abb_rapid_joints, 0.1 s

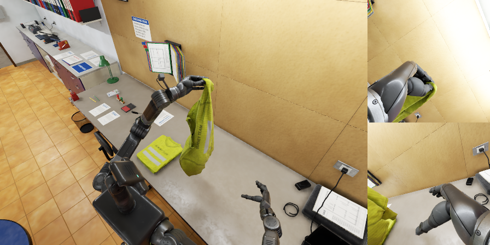R joints -53 91 43 101 156 -24 0, 479 -359 387, 24 88 -42, 97 -25 3, 96, tips 16 -12 123, 21 106 124, 4 106 125, -13 107 121, -27 103 103. L joints 106 11 -39 80 35 -67 128, 540 -16 909, 48 -86 15, -87 -49 0, 0, tips 12 -42 124, 21 -50 125, 3 -50 126, -12 -47 122, -27 -49 109. Torso joints 380. Base. Camera -107 -433 1359, 55 49 -68, 62 -78 -6
T_ROB_R: MoveAbsJ [-53.2,91.1,42.6,101.3,155.6,-23.9,0.0], vmax, fine, tool0;
T_ROB_R: g_MoveTo 96.0;
T_ROB_R: Set_thumb [15.6,-12.4,123.0];
T_ROB_R: Set_index [20.6,106.1,124.0];
T_ROB_R: Set_middle [3.8,106.1,125.4];
T_ROB_R: Set_ring [-12.8,106.8,121.5];
T_ROB_R: Set_little [-27.5,102.9,103.0];
T_ROB_L: MoveAbsJ [106.5,10.9,-39.3,79.9,34.6,-67.4,128.2], vmax, fine, tool0;
T_ROB_L: g_MoveTo 0.0;
T_ROB_L: Set_thumb [12.2,-41.8,124.1];
T_ROB_L: Set_index [21.5,-49.7,125.5];
T_ROB_L: Set_middle [2.9,-50.3,125.8];
T_ROB_L: Set_ring [-12.3,-47.1,121.8];
T_ROB_L: Set_little [-27.1,-49.2,109.5];
Set_torso [380.1];
Set_base [0.0,0.0,0.0];

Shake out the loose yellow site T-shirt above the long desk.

T_ROB_R: MoveAbsJ [-55.2,91.2,42.0,100.5,164.8,-23.5,-7.5], vmax, fine, tool0;
T_ROB_R: Set_thumb [15.6,-12.4,123.2];
T_ROB_R: Set_index [20.5,106.2,124.0];
T_ROB_R: Set_middle [4.0,106.6,125.1];
T_ROB_R: Set_little [-27.8,104.6,101.9];
T_ROB_L: MoveAbsJ [108.7,9.3,-39.4,76.8,33.6,-67.1,128.8], vmax, fine, tool0;
T_ROB_L: Set_thumb [20.8,-81.4,100.7];
T_ROB_L: Set_index [18.3,-25.9,113.1];
T_ROB_L: Set_middle [5.2,-37.3,118.7];
T_ROB_L: Set_ring [-12.3,-47.3,121.8];
T_ROB_L: Set_little [-27.0,-49.1,109.5];
